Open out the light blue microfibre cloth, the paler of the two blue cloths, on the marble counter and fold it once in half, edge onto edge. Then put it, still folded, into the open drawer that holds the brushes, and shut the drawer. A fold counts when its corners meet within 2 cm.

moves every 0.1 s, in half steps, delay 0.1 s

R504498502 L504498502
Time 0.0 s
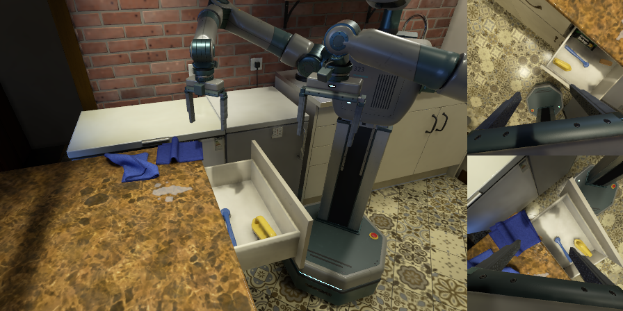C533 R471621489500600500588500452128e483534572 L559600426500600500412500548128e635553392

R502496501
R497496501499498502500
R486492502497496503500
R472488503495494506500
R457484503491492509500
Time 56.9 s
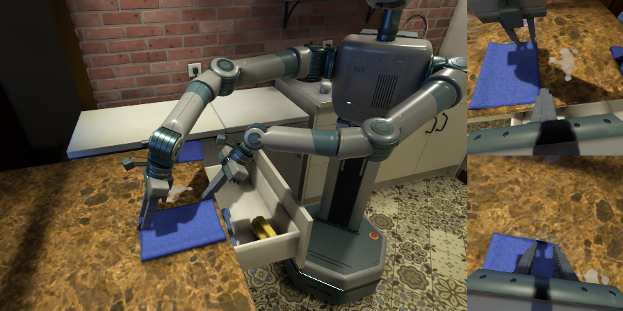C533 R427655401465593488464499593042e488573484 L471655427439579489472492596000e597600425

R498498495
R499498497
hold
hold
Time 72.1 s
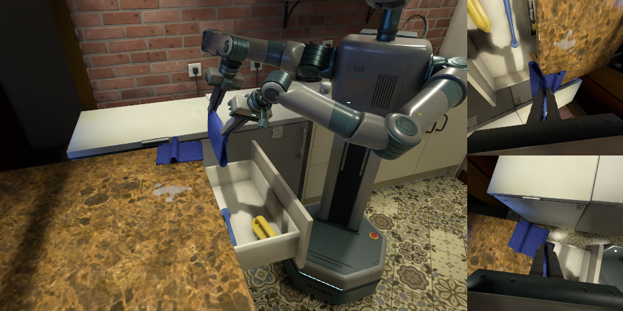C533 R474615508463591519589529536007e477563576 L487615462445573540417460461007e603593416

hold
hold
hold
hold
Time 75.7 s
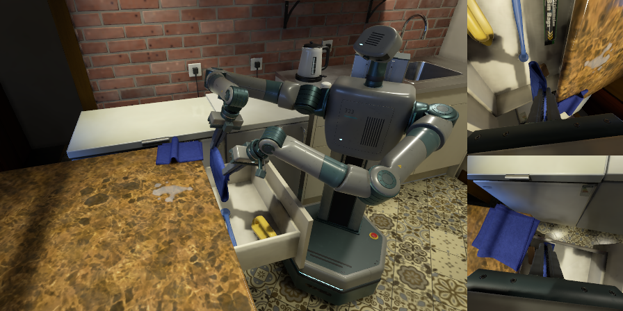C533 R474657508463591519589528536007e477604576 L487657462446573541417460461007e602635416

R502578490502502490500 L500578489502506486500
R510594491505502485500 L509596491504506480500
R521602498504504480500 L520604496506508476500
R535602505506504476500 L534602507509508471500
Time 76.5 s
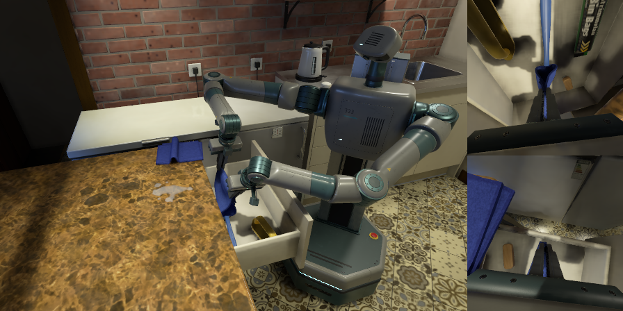C533 R482687509486595527594505534007e475610572 L495687463472582550406488467007e599644424

R575568523508506468500e496522494 L577568523509512465500
R579562524508506468500e497526488 L580564522509512465500
R579562524508506468500e497528488 L580562522509512465500
R572560521508504473500e495524487 L572558521510510467500
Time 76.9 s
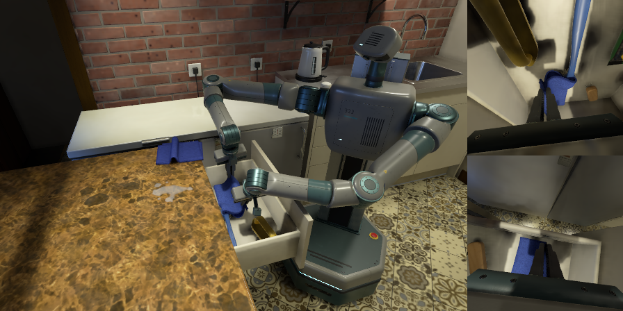C533 R494698512503595532594487531007e474613571 L507698466492583556404508473007e598648426

R558558517506504476500e495522487 L560558518508508473500
R537550510 L536552512506506483500
R515542505 L517544506e491504520
R504532502 L504532502e491498516
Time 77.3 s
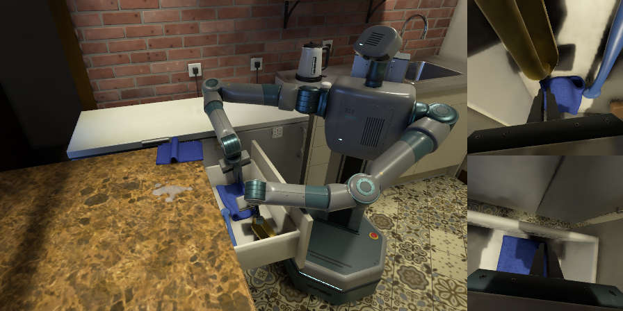C533 R501708514513593535593476528007e473616568 L514707468504581559405521477007e598652429

R498522499 L501522498e495496511
R500512500 L501512498499498502500
L502508501
hold
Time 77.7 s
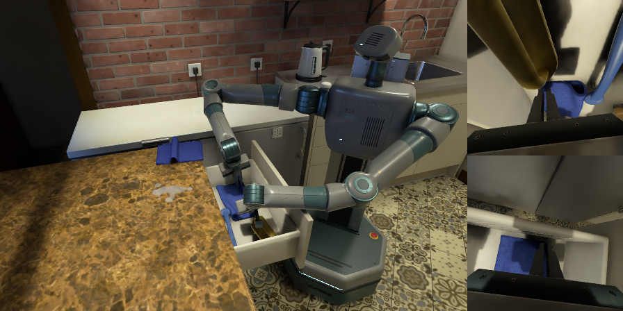C533 R501711514514593534593476528007e473617567 L514710468503581559405520477007e597651430

hold
hold
L504506500501500498500
hold
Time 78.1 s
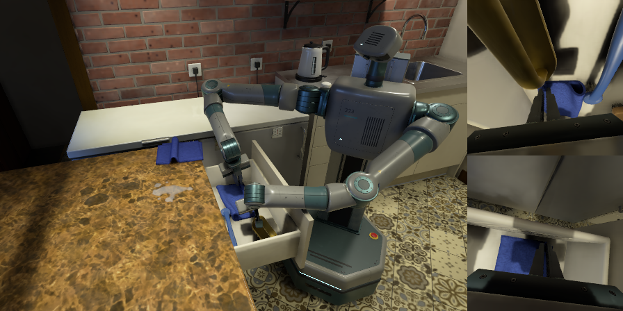C533 R501711514514593534593476528007e473617567 L514710468503581558405520477007e597651429

R499500497
hold
hold
hold
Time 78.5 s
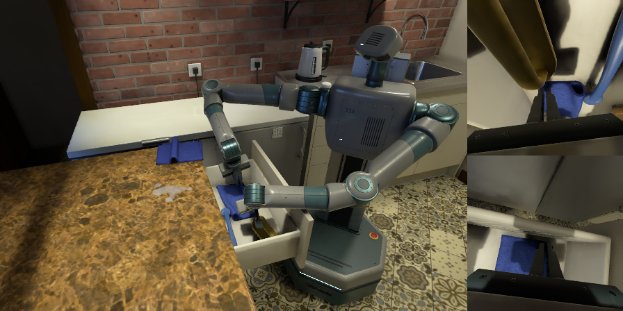C533 R501711514513593534593476529007e473617567 L514710468503581558405520477007e597651430

hold
R500492500500500500515 L504498502501500498515
R500486500500500500531 L504492502501500498531
R500480500 L504484502
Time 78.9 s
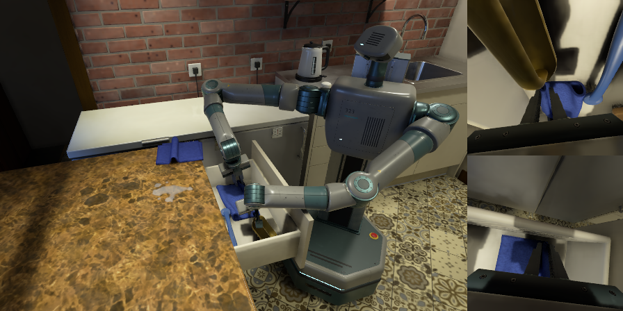C533 R501710514513593534593476528038e473617568 L514710468503581559405521477038e597651430

R500476500500500500503 L503478503500500500503
R502470501 L504468502
R502462501499500502505 L504462502499500502505
R498446499 L498446499
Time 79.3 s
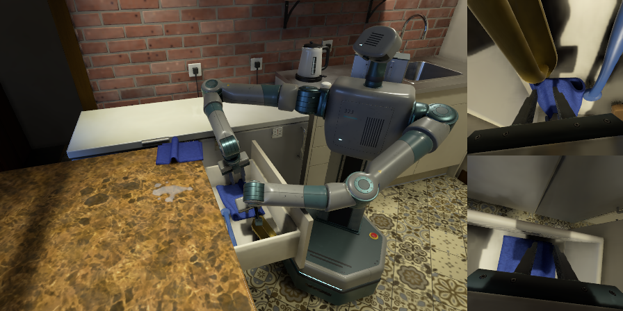C533 R500706514513593534593476528046e474616569 L514706468503581558405521477046e597650428

R496430498 L496428498
R495414498 L494412499
R495404498 L494404499
R492398499 L494398499
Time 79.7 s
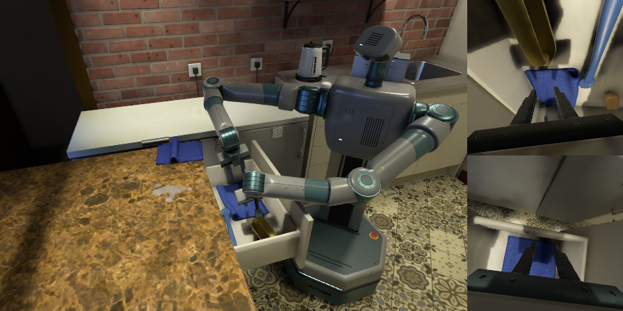C533 R499694513513593533593477528046e475615572 L513693468503581558405520477046e596643427

R494400499 L494400499e482430501
R494414499 L496416498e485432500
R496436498 L498434499e489442500
R500462500 L500460500e492464503
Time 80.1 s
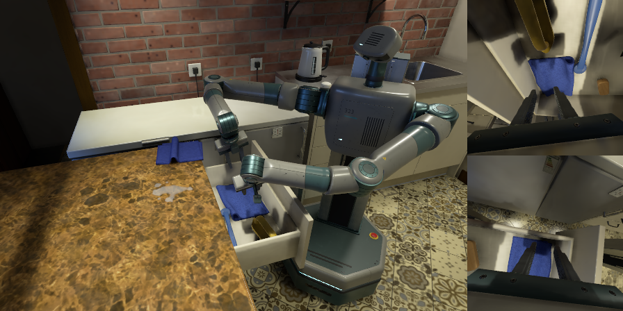C533 R498679513513593533593477529046e475612574 L511679467503581558405520477046e595632426

R502480501 Le493484506
R502492501
hold
hold
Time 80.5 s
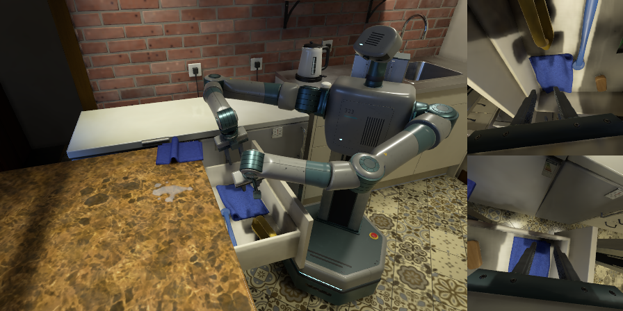C533 R498677513513593534593477528046e475612574 L511677467503581558405520477046e594630426

R499514497495500502500 L509492489502498505504
R495534496487502505497 L518482475504498511512
R491564491476504509500 L528470456506496516500
R486584487467504514497 L537460442508494521508
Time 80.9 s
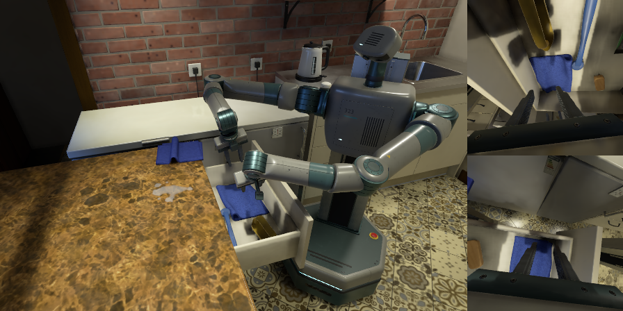C533 R497682512511595528594480529043e476614576 L513675464499580560404517476058e598631420

R482596486461504518500 L544454432508494526500
R481598485460506517500 L544450430508494526504
R484584486465504515500 L538456438507494523500
R487566490471504511500 L530464452507496518500
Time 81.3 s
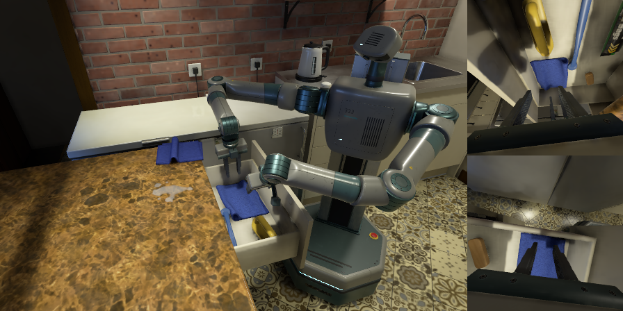C533 R494698510503600509596494529040e480619587 L519667453486577563404504473070e612634406

R492540494481502509500 L522478470
hold
L506496496501500503500
hold
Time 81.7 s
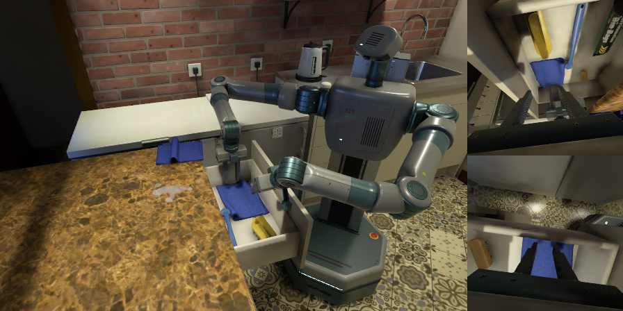C533 R492703509500600501596500528040e482620591 L521665449482575564404500472070e616635403

L502498501
hold
R502500501502500501500
R502504501508500501500
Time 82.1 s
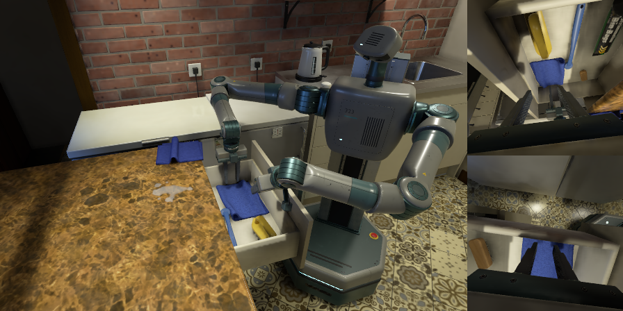C533 R492703509499600500596500528040e482620591 L521665449481574564404500472070e617635402

R502512501517500506500
R501518503527500508500
R501522503535500511500e459476392 Le497500503
R500524504538500513500e459474376
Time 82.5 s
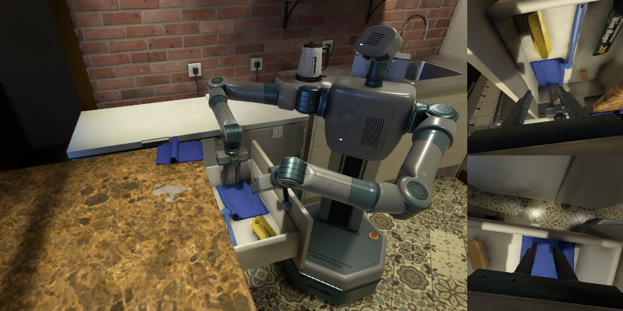C533 R492705509497599510596500528040e479619585 L521665449481574564404500472070e617635402

R499526502535500511500e465478386
R500528504527500508500e476496412
R501530503515500505500e486508443
R502524501e492510470
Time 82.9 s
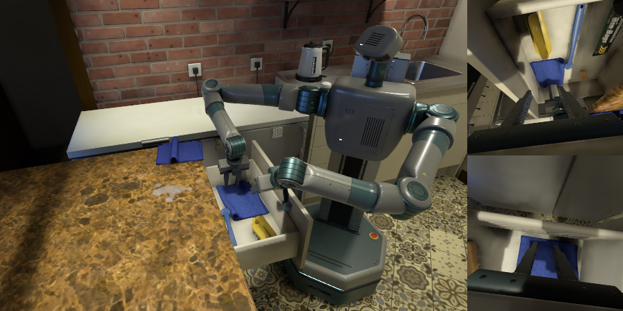C533 R492711509492595529596500528040e473617566 L521665449481574564404500472070e617635402

R502518501e494508484
Re499504493
hold
hold
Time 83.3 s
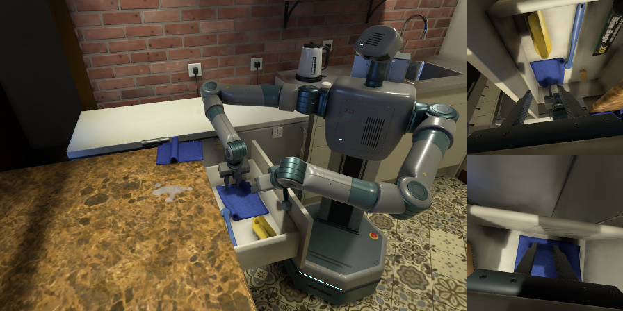C533 R492713509491595530596500528040e472617564 L521665449481574564404500472070e617635402

hold
R500500500500500500490
R496502498500500500490
R495502498500500500490
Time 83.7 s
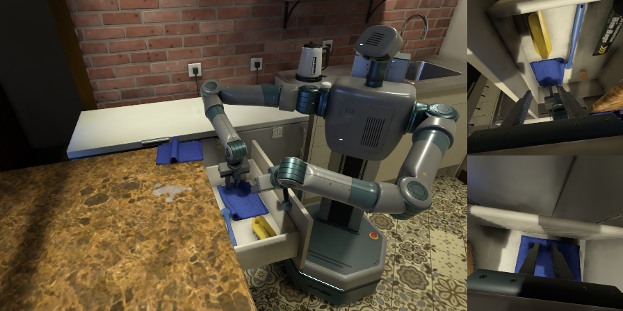C533 R492713509491595530596500528031e472617564 L521665449481574564404500472070e617635402

R492502499500500500490
R492502499500500500490
R492500499500500500490
R494500499499500502490
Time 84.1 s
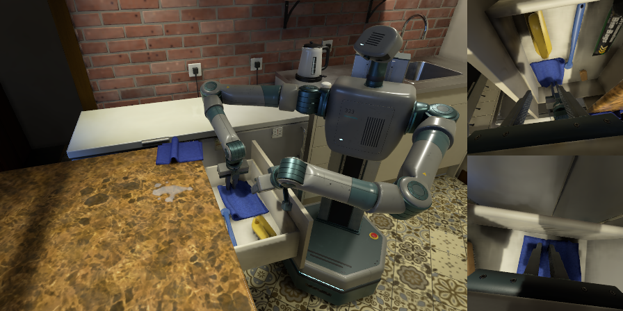C533 R491713509491595530596500528011e472617564 L521665449481574564404500472070e617635402

R496502500499500502494
R499502502499500502495
hold
hold
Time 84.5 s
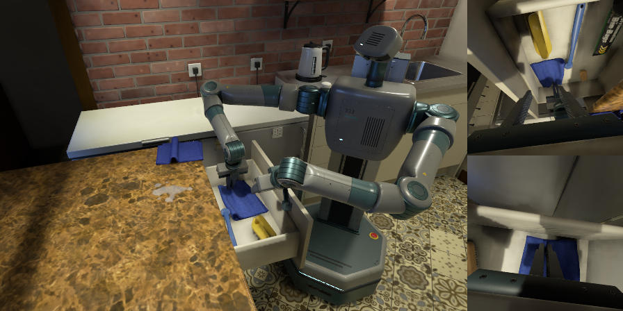C533 R490713509491595530596500528006e472617564 L521665449481574564404500472070e617635402

R502492501
R503480497
R505462494
R509446491
